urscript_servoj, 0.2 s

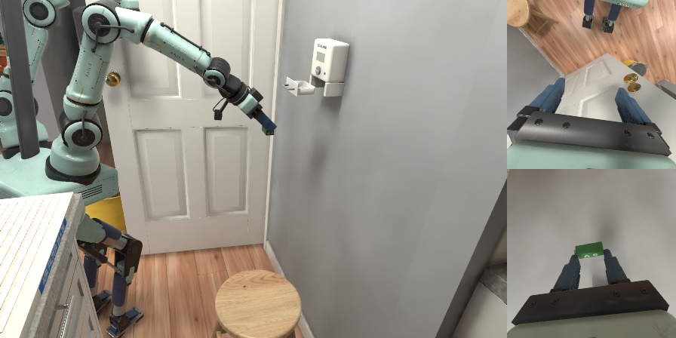R joints 28 -4 -28 103 21 17 -34, 250 -638 1012, 51 -49 -71, 70 72 0, 45. L joints -62 28 -23 48 -11 113 35, 296 -21 1210, 0 0 -100, 0 100 0, 94. Torso joints 279. Camera -623 -1067 1368, 78 42 -47, 49 -87 3
servoj([0.4884, -0.0733, -0.4803, 1.8008, 0.3617, 0.2917, -0.5918]) # right
rq_move(134) # right
servoj([-1.0805, 0.4823, -0.3995, 0.8300, -0.1954, 1.9706, 0.6194]) # left
rq_move(0) # left
set_torso([0.279])

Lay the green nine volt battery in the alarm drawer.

servoj([0.6611, -0.1115, -0.2187, 1.6005, 0.0352, 0.5138, -0.2263]) # right
rq_move(157) # right
servoj([-1.0808, 0.4814, -0.3995, 0.8320, -0.1954, 1.9693, 0.6198]) # left
